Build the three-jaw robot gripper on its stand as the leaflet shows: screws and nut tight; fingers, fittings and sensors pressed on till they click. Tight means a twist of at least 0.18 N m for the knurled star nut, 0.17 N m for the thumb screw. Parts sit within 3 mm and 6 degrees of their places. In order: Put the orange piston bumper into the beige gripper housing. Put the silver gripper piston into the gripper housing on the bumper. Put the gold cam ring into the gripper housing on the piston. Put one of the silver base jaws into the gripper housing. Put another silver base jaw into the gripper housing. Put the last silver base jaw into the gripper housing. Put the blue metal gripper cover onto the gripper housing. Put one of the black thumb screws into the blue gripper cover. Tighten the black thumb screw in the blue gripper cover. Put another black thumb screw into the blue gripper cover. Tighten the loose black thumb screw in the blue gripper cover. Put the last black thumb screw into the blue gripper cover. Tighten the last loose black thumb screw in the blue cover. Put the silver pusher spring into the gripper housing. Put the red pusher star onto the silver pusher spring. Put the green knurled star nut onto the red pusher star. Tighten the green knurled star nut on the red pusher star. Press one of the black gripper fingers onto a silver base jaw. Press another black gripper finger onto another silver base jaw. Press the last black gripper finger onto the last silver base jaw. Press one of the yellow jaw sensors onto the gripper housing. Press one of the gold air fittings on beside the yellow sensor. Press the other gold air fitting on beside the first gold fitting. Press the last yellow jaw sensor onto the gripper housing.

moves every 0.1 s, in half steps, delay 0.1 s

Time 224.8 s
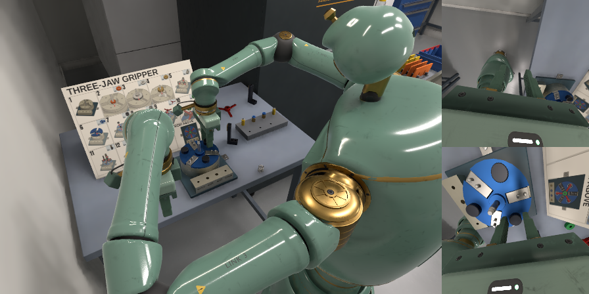C542 R487652424500600500447500585032e548585462 L468630345500600500463500593038e477597276

R502498499500388500500
R502498499499388498500
R502498499499388498500
R500498500500388500500
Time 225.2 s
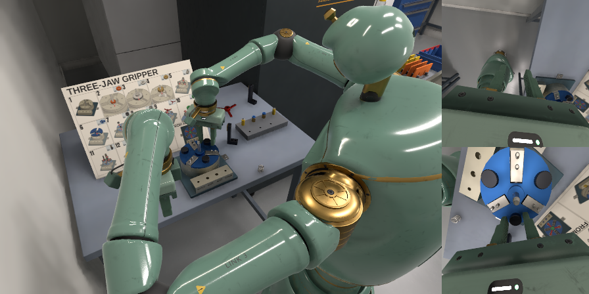C542 R487652424500600500402500518032e548583461 L468630345500600500463500593038e477597276

R500500500500388500500
R502500499500388500500
R502498499499386498500
R503498501499386498500
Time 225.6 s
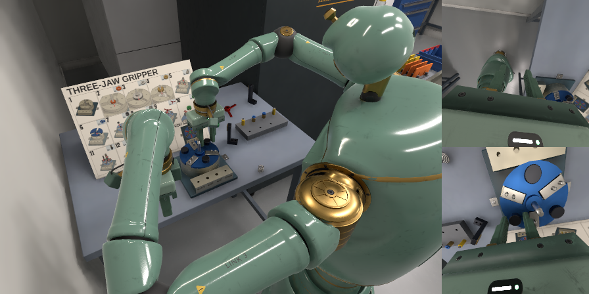C542 R487652424500600500420500440032e548581461 L468630345500600500463500593038e477597276

R500498500500396500500
R500498500500434500500
hold
R502500499
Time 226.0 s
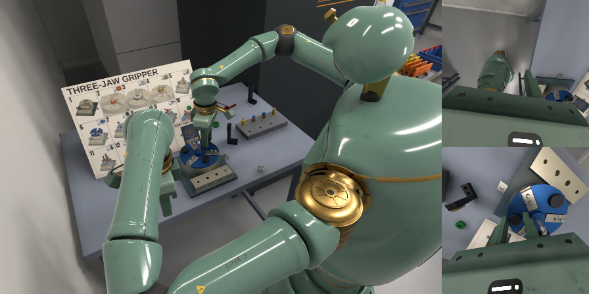C542 R487651424500600500478500403032e548580460 L468630345500600500463500593038e477597276

hold
R502500499500500500469
hold
hold
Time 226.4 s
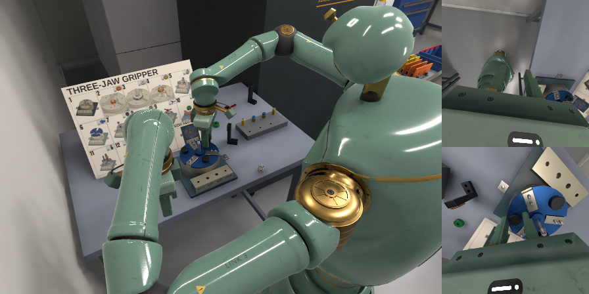C542 R487652424500600500479500402024e548580460 L468630345500600500463500593038e477597276

hold
R502498499500508500500
R502498499500546500500
R502498499500588500500e503512508
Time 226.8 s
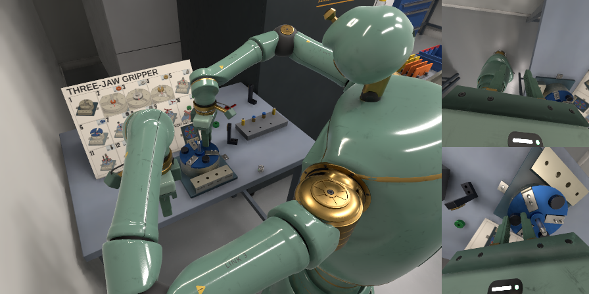C542 R487652424500600500473500404023e548580460 L468630345500600500463500593038e477597276

R502498499501608502500
R500498500501612502500
R502498499500612500500
R502498499500612500500
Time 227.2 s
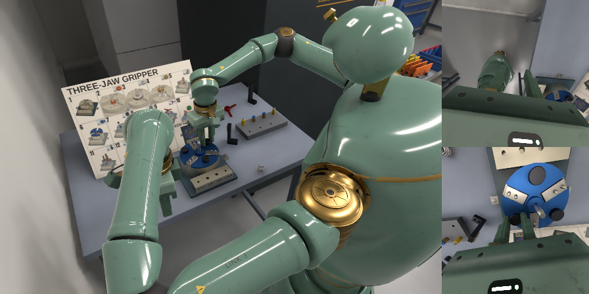C542 R487652424500600500413500451023e548582461 L468630345500600500463500593038e477597276

R502498499501614502500
R502498499501614502500
R502498499500612500500
R502498499501612502500
